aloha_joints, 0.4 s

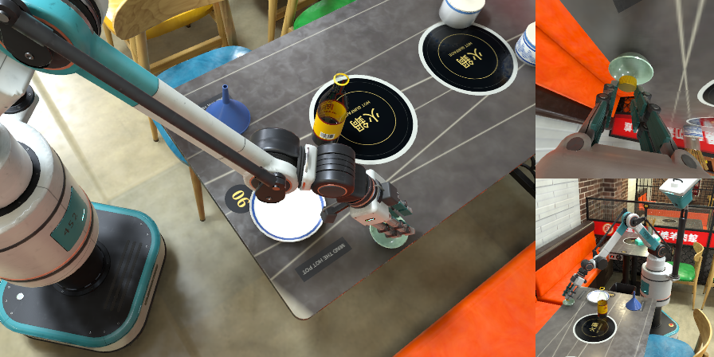R joints -4 46 136 3 49 -5, 859 74 83, 65 9 -75, -15 99 -1, 30. Torso joints 5. Camera 625 -322 918, -5 46 -88, 98 18 4
[-0.076, 0.796, 2.379, 0.054, 0.851, -0.093, 0.25, 0.005]

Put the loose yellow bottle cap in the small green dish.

[-0.078, 0.816, 2.400, 0.052, 0.852, -0.091, 0.17, 0.005]
